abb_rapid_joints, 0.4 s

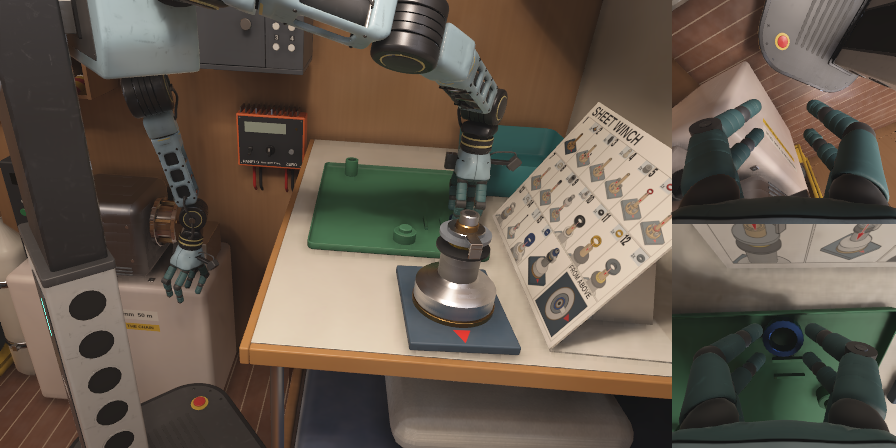R joints 74 33 -108 49 -82 62 -31, 572 -314 917, 0 0 -100, -68 -73 0, 43, tips 19 -30 131, 19 30 131, -19 30 131, -19 -30 131. L joints 16 4 -112 16 -95 25 -127, 159 202 574, -20 2 -98, -90 -40 18, 46, tips 19 31 131, 19 -31 131, -19 -31 131, -19 31 131. Torso joints 865. Base. Camera -208 -857 1358, 56 68 -47, 79 -61 5
T_ROB_R: MoveAbsJ [74.4,32.6,-107.8,48.5,-82.4,61.8,-31.2], vmax, fine, tool0;
T_ROB_R: g_MoveTo 43.2;
T_ROB_R: Set_thumb [18.6,-29.8,131.0];
T_ROB_R: Set_index [18.6,29.6,130.9];
T_ROB_R: Set_middle [-18.6,29.8,131.2];
T_ROB_R: Set_ring [-18.6,-29.9,130.8];
T_ROB_L: MoveAbsJ [16.2,3.8,-112.2,15.6,-94.9,24.6,-127.3], vmax, fine, tool0;
T_ROB_L: g_MoveTo 46.4;
T_ROB_L: Set_thumb [18.6,31.2,131.3];
T_ROB_L: Set_index [18.6,-31.3,131.0];
T_ROB_L: Set_middle [-18.6,-31.3,131.0];
T_ROB_L: Set_ring [-18.6,31.2,131.0];
Set_torso [865.3];
Set_base [0.0,0.0,0.0];

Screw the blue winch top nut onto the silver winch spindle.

T_ROB_R: MoveAbsJ [72.2,30.7,-107.5,44.7,-81.9,60.4,-32.9], vmax, fine, tool0;
T_ROB_R: g_MoveTo 43.7;
T_ROB_R: Set_thumb [18.6,-30.4,131.1];
T_ROB_R: Set_index [18.6,30.5,131.0];
T_ROB_R: Set_middle [-18.6,30.9,131.2];
T_ROB_R: Set_ring [-18.6,-30.1,130.8];
T_ROB_L: g_MoveTo 46.5;
T_ROB_L: Set_thumb [18.6,31.4,131.3];
T_ROB_L: Set_index [18.6,-30.9,131.6];
T_ROB_L: Set_middle [-18.6,-30.9,131.6];
T_ROB_L: Set_ring [-18.6,31.6,131.6];
